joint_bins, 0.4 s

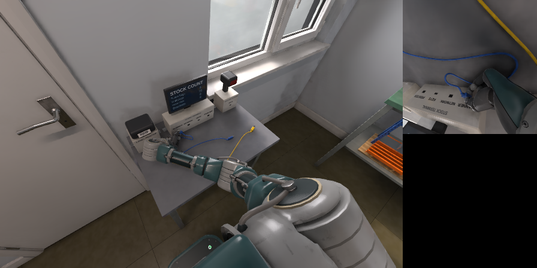R joints 28 17 -45 79 -19 -90 -92, 596 -221 41, 63 -78 -6, -6 4 -100, 0, tips 13 36 124, 17 52 125, 7 45 62, -10 43 56, -22 42 51. Torso joints 719. Base. Head -33 52. Camera 115 -44 673, 52 -33 -79, -55 -84 0

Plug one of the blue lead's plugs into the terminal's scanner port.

118 134 135 148 125 124 142 0 128 130 127 128 126 127 128 128 128 128 128 128 128 128 128 128 128 128 128 128 128
